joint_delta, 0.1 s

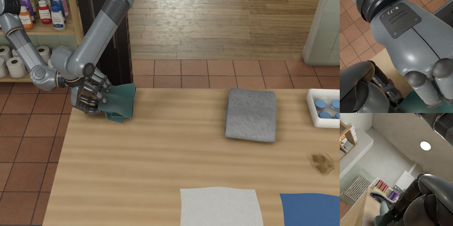R joints 26 24 -55 64 -32 51 58, 490 88 906, 4 77 -64, 3 64 77, 5, tips 15 30 123, 24 52 125, 6 52 127, -13 50 121. L joints 85 16 -115 41 -65 68 128, 576 75 900, -6 73 -68, 2 68 73, 6, tips 15 -27 124, 24 -49 124, 6 -50 125, -13 -47 121. Torso joints 759. Camera 1507 310 1803, -70 0 -71, 0 100 0

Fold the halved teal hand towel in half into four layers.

R495494507476514527481495t505534486i498477489m500486492r500495498 L493466492462495510500494t505461484i499517492m500512494r500499500
